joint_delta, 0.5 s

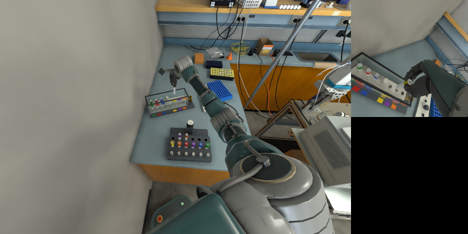R joints 41 33 -17 75 26 -71 18, 687 -337 217, 3 0 -100, 98 -21 3, 6, tips 14 35 124, 24 55 125, 6 58 125, -10 43 56, -22 41 51. Torso joints 911. Base. Head -29 54. Camera 120 -40 742, 52 -28 -81, -48 -88 0

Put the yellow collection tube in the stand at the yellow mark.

R540472487414492544472494t501515495i499494498m500491496r500500500l501499501 B500500500
